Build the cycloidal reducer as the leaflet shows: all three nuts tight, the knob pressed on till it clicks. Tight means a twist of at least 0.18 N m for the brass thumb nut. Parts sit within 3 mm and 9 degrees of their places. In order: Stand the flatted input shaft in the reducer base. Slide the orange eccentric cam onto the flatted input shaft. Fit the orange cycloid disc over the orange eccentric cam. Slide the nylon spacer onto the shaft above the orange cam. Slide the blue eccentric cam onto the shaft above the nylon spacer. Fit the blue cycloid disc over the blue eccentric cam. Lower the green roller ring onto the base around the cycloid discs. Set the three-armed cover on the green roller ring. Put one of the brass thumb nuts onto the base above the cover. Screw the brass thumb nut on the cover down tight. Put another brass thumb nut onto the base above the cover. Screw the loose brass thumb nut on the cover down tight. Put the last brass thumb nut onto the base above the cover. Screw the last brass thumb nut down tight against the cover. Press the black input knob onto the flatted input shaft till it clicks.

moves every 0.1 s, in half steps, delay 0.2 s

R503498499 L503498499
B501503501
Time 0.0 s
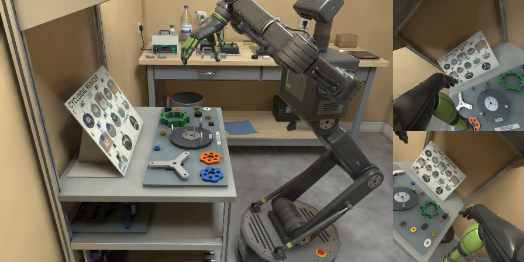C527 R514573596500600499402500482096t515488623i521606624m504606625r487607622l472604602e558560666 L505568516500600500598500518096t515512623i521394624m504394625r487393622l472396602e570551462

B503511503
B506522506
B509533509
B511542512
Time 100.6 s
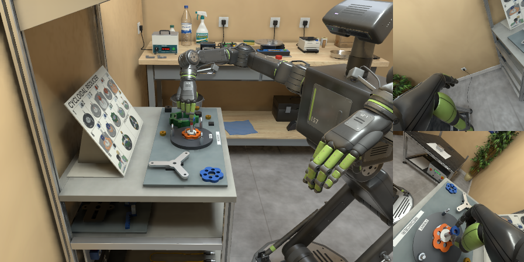C527 R496626521499600500498500400010t516529624i516564625m507545563r490543555l478541551e552584590 L569590377500600501594500534096t515512623i521394624m504394625r487393622l472396602e645579344

R502500501501500498500t503516495i501485495
hold
hold
hold
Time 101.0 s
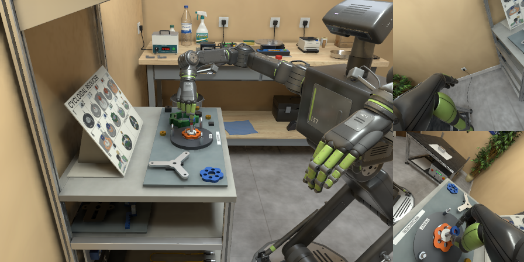C527 R496626521500600500498500400010t517529624i515563625m507545563r490543555l478541551e552584590 L569590377500600500594500534096t515512623i521394624m504394625r487393622l472396602e645579344

hold
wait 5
Rt500516495
R501498498
hold
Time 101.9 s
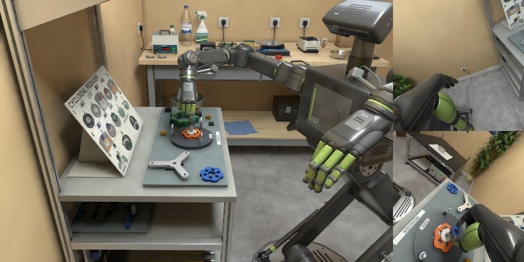C527 R496626521500600500498500400010t517529624i515563625m507545563r490543555l478541551e552584590 L569590377500600500594500534096t515512623i521394624m504394625r487393622l472396602e645579344

hold
R503498499
hold
hold
R500500500499500502500
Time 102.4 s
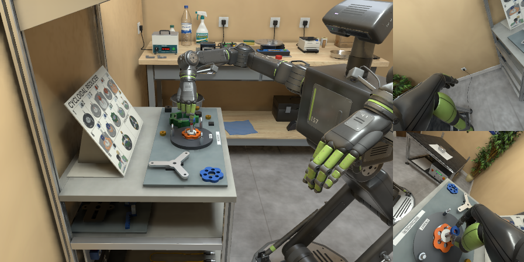C527 R496626520500600500498500400010t516529624i515564625m507545563r490543555l478541551e552584590 L569590377500600500594500534096t515512623i521394624m504394625r487393622l472396602e645579344

R499502497
R499504497
R501506498500502500500
R501508498
R501506498
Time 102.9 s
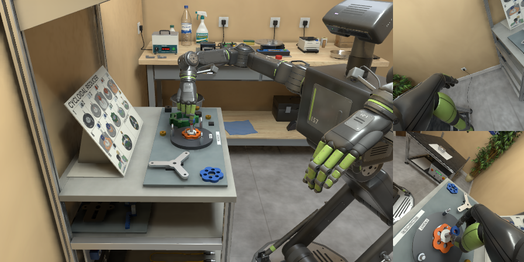C527 R496627520499600500498500400010t516529624i515564625m507545563r490543555l478541551e552584590 L569590377500600500594500534096t515512623i521394624m504394625r487393622l472396602e645579344

R502504501
R502504501
hold
hold
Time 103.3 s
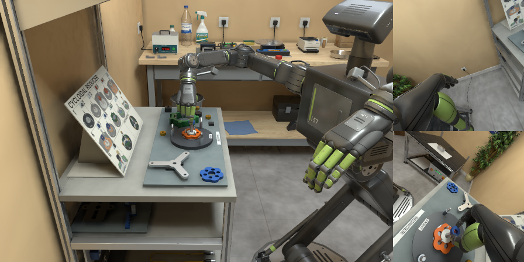C527 R496629520499600500497500400010t516530624i515564625m507545563r490543555l478541551e552585590 L570590377500600501594500534096t515512623i521394624m504394625r487393622l472396602e645579344

hold
Rt500515495i503484495
hold
hold
hold
